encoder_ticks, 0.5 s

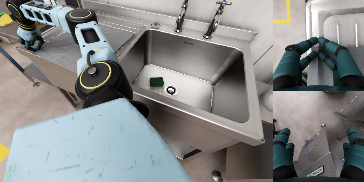R joints 144 54 -126 110 -59 91 136, 418 -243 1033, 0 0 -100, 0 100 0, 112, tips 19 -66 131, 19 66 131, -19 66 131, -19 -66 131. L joints 103 87 74 52 90 62 -98, -242 800 924, -39 32 -86, 74 67 -9, 0, tips 19 5 132, 19 -8 132, -19 -11 132, -19 8 132. Torso joints 611. Camera 76 69 1302, 20 56 -80, 94 -34 0
3691,2661,610,3295,1376,3081,3594,112,19,-66,131,19,66,131,-19,66,131,-19,-66,131,3224,3043,2893,2635,3071,2755,934,0,19,5,132,19,-8,132,-19,-11,132,-19,8,132,611

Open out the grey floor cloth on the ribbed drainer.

3691,2662,610,3295,1376,3081,3594,112,19,-66,131,19,66,131,-19,66,131,-19,-66,131,3181,3052,2836,2631,3144,2828,928,1,19,-9,126,19,11,123,-19,7,123,-19,-11,123,610
